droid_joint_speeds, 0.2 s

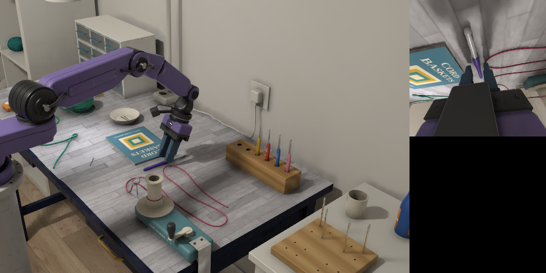R joints 0 -11 83 48 6 72 12, 551 102 28, -40 3 -91, -7 -100 0, 27. Camera -197 -964 813, 57 67 -48, 77 -64 2

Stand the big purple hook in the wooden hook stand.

[-0.01, 0.01, 0.08, -0.06, 0.00, -0.02, 0.00, 0.71]
